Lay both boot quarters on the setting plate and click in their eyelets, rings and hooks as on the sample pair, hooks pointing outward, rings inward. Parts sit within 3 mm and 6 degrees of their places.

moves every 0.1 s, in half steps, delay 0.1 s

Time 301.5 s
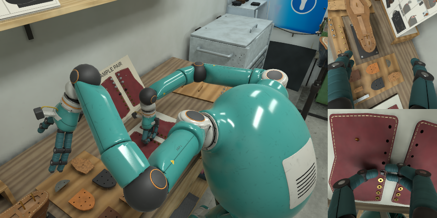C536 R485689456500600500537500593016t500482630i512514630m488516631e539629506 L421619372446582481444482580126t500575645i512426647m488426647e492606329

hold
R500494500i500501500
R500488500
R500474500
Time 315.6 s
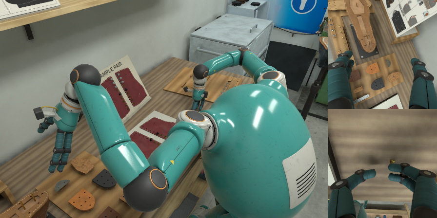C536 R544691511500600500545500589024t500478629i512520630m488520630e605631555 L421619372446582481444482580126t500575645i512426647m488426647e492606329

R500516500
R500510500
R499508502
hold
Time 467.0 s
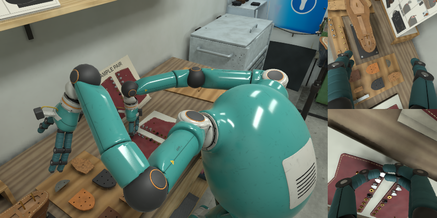C536 R465688467500600499507501600006t500487629i512509629m488511631e535629493 L421619372446582481444481580126t500575645i512426647m488426647e492607329

Rt500499500i500501500m500501500
Rt500497500i500502500m500502500
Rt500496500i500504500m500504500
Rt500495500i500506500m500505500
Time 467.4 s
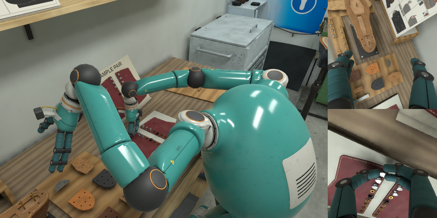C536 R465689467500600499509501600009t500485629i512510629m488512631e535629493 L421619372446582481444482580126t500575645i512426647m488426647e492607329

Rt500497500i500505501
Ri500504501
hold
hold
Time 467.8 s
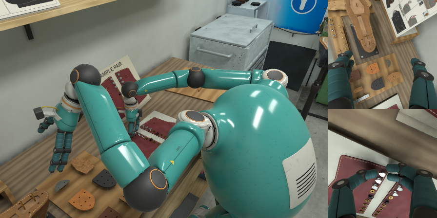C536 R465689467500600499509501600017t500482629i512516630m488517631e535629493 L421619372446582481444482580126t500575645i512426647m488426647e492607329

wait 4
R501494502t500501500m500499500
R501490502
R500490500500492500500
R499492498500486500500
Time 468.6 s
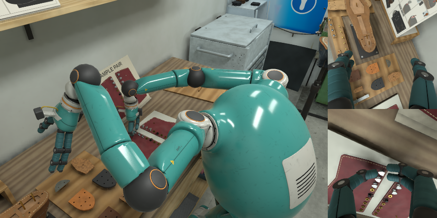C536 R465687467500600499508501600016t500482629i512516630m488516631e535629493 L421619372446582481444482580126t500575645i512426647m488426647e492607329

R499496492500490500500
R498500484
R495500480
R494500483
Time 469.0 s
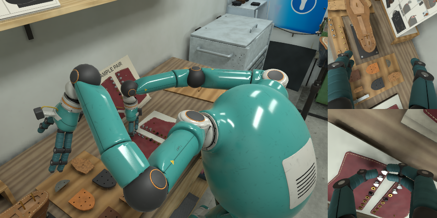C536 R465686465500600499502501600016t500483629i512516630m488516631e534628490 L421619372446582481444482580126t500575645i512426647m488426647e492607329

R496504489
R499508496
R500512500
R500514500
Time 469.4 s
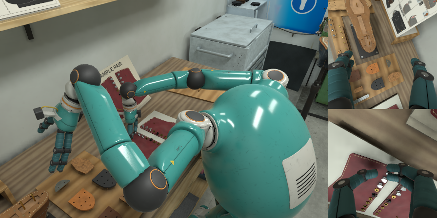C536 R464688463500600499502501600016t500483629i512516630m488516630e534629489 L421619372446582481444482581126t500575645i512426647m488426647e492607329

R500512500
R501512497
Rm500501502
hold
R501502497m500501503
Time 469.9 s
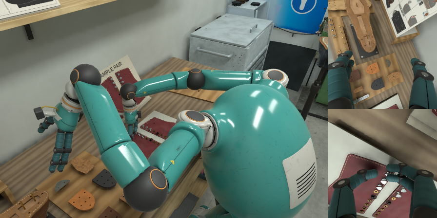C536 R464689464500600500502500600016t500483629i512516630m488515628e534629489 L421619372446582481444482581126t500575645i512426647m488426647e492607329

R501496497
R499490498m500501503
R500488500
R503492508
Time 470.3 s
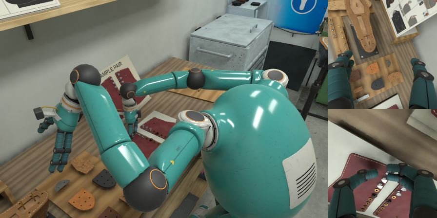C536 R464687463500600500502500600016t500483629i512516630m488517632e534629489 L421619372446582481444482580126t500575645i512426647m488426647e492607329

R505496515m500499499
R504500518
R504502518
R503506509
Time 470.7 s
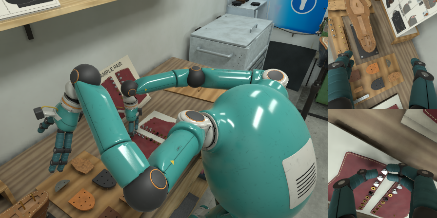C536 R465687466500600499502501600016t500483629i512516630m488516631e535628493 L421619372446582481444481580126t500575645i512426647m488426647e492607329

R501508504
R500510500
R498510501
R500508500
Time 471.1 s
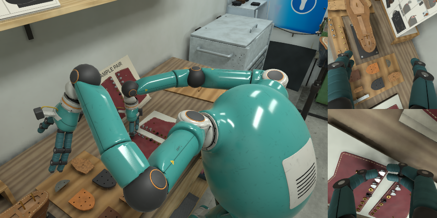C536 R465688467500600499502501600016t500483629i512516630m488516631e535629493 L421619372446582481444481580126t500575645i512426647m488426647e492607329

hold
R500500500
hold
Rt500505500i500496500m500495499
hold
Ri500496500m500496500
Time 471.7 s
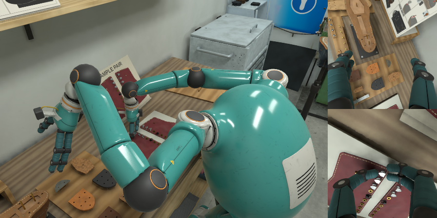C536 R465689467500600499502501600012t500485629i512515630m488514631e535629493 L421619372446582481444481580126t500575645i512426647m488426647e492607329

Rt500500499i500499500m500499500
Rt500500499m500499499
hold
R500498500t500501500i500499500m500499500
R500496500
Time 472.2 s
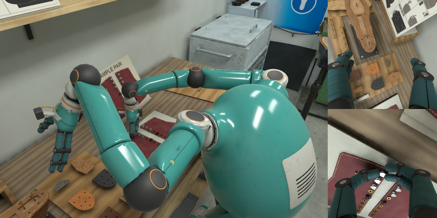C536 R465689467500600499502501600009t500486629i512513630m488512630e535629493 L421619372446582481444482580126t500575645i512426647m488426647e492607329

R500494500
Rt500502499m500498499
R500498500
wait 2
Ri500499500
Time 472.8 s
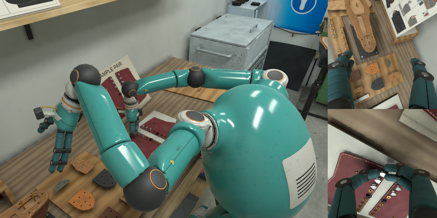C536 R465688467500600499502501600007t500487629i512511630m488512631e535629493 L421619372446582481444482580126t500575645i512426647m488426647e492607329

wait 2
R500502500
R500504500m500497499
R500504500
R500502500m500498499
Rt500501500m500499500
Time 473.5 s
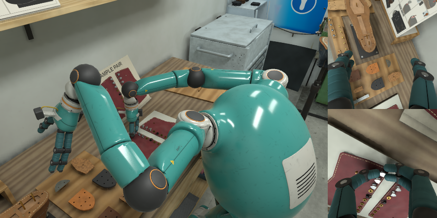C536 R465689467500600499502501600007t500487629i512511630m488512631e535629493 L421619372446582481444482580126t500575645i512426647m488426647e492607329

Rt500499500i500501500m500501500
R500500500t500498500i500503500m500503500
Rt500496500i500504500m500504500
Rt500496500i500504500m500504500
Ri500504500m500503500
hold
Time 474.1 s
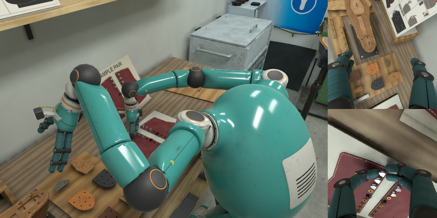C536 R465689467500600499502501600015t500483630i512515630m488515631e535629493 L421619372446582481444481580126t500575645i512426647m488426647e492607329

hold
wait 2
R500494500
R500484500
R500452500
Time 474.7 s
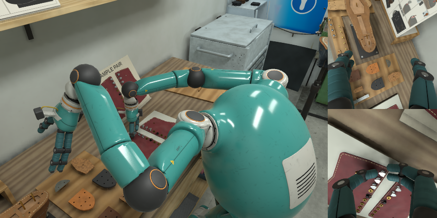C536 R465688467500600499502501600017t500482629i512517630m488517631e535629493 L421619372446582481444482580126t500575645i512426647m488426647e492607329

R500422500t500496500i500504501m500504500
R499418498t500488501i500512501m500512500
R502434499t500483503i500520507m500520506
R504460505500508500500t500482511i500524516m500524516
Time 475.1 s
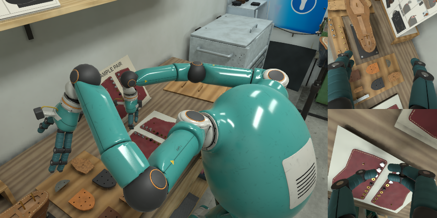C536 R465673467500600499502501600030t500475630i512523631m488523631e535619492 L421619372446582481444481580126t500575645i512426647m488426647e492607329

R506482511500520500500t500477514i500526514m500526514
R508494516499538498500t500475512i500518508m500519508
R512498521499552498500t500481506i500514502m500514502
R512500523500554500500
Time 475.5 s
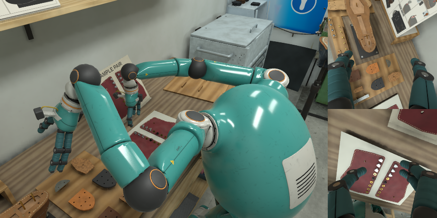C536 R466669469500600499518501598081t500451644i512550646m488550646e536618495 L421619372446582481444482581126t500575645i512426647m488426647e492607329

R512500521500548500500
R510502516500536500500
R505502509500522500500
R501500504500510500500
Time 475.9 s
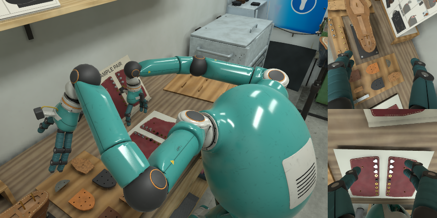C536 R469669473499600500551501586099t500441646i512557647m488557646e538618501 L421619372446582481444481581126t500575645i512426647m488426647e492607329

hold
hold
R511502500502500499500t500505500i500496500m500495500
R525504504505500496500t500513500i500488500m500488500
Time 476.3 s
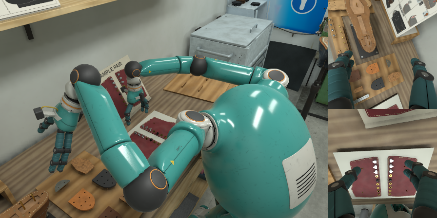C536 R469669473499600499555501584099t500441646i512557647m488557646e538618502 L421619372446582481444481580126t500575645i512426647m488426647e492607329

R543510508507500495500i500488500m500487500
R558516507509500495500i500488497m500488496
R567524510510500492500t500504500i500489492m500491494
R569528510510500492500t500503498i500493494m500494493
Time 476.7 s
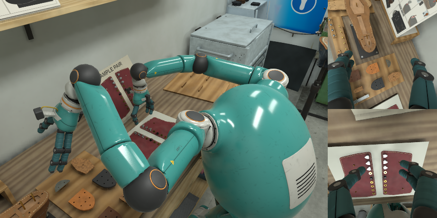C536 R478671475502600505555495584075t500453646i512545646m488544646e541619509 L421619372446582481444481581126t500575645i512426647m488426647e492607329

R560530508508500493500t500505494i500497495
R549530506508500493500t500503496i500500499m500500499
R534528505t500505501i500495498m500495498
R520522503503500497500t500500501i500500499m500500499
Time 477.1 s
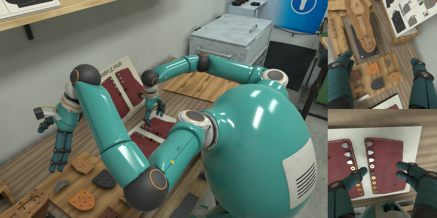C536 R491677477507599512554487583063t500458641i512538639m488538639e545622517 L421619372446582481444481581126t500575645i512426647m488426647e492607329

R510516503t500504498i500499500m500499500
R503510501t500508496i500496499m500496499
R500504500t500501496i500501500m500501500
R499502498t500498497i500502500
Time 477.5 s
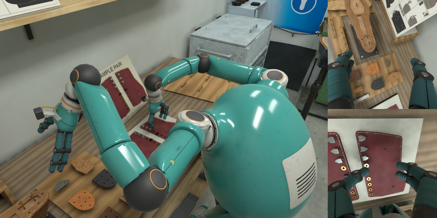C536 R494681477508599513554485583056t500463641i512536639m488536639e546623518 L421619372446582481444481580126t500575645i512426647m488426647e492607329

hold
hold
hold
R498506501
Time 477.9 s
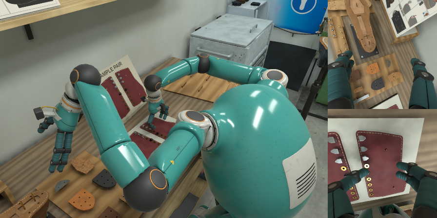C536 R494681477508599513554485583059t500461638i512537638m488537638e546624518 L421619372446582481444482580126t500575645i512426647m488426647e492607329

R498512501
R500514500
R500512500
R500510500
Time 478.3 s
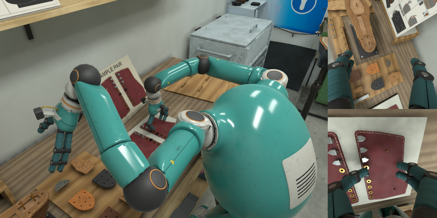C536 R494684477508599513554485583059t500461638i512537638m488537638e546625518 L421619372446582481444482581126t500575645i512426647m488426647e492607329

R500510500
R500510500
R500510500
R500510500
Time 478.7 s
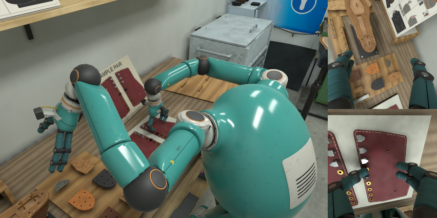C536 R493685477508599513554485583059t500461637i512537638m488537638e546626518 L421619372446582481444482581126t500575645i512426647m488426647e492607329

R500510500
R501510502
R501508502
R501502504
R501498504
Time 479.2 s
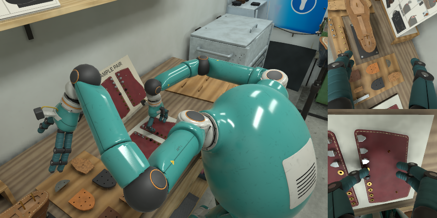C536 R493686477507599512554486583058t500462637i512537638m488537638e546626518 L421619372446582481444481580126t500575645i512426647m488426647e492607329

R501490502t500498501
R502482499
R502478499
R500478500t500501500
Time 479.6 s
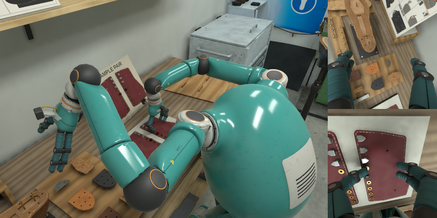C536 R494683477508599513554485583060t500460638i512537638m488537638e546625518 L421619372446582481444482581126t500575645i512426647m488426647e492607329

R498480501
R498484501
R500490500
hold
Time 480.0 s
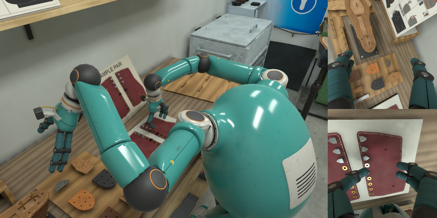C536 R493680477508599513554485583059t500461638i512537638m488537638e546623518 L421619372446582481444481580126t500575645i512426647m488426647e492607329

R500498500
hold
hold
hold
R503488501498500501500t500494508i500504507m500504507
